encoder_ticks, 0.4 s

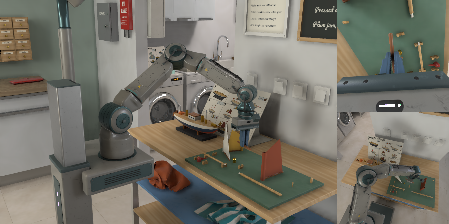R joints -5 49 -55 93 44 63 41, 536 -274 114, -1 1 -100, -98 22 1, 7. Torso joints 554. Camera -511 -1269 671, 53 80 -28, 84 -55 0
1987,2607,1424,3105,2552,2761,2511,7,554

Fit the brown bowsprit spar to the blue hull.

1895,2592,1427,3041,2515,2811,2599,0,554
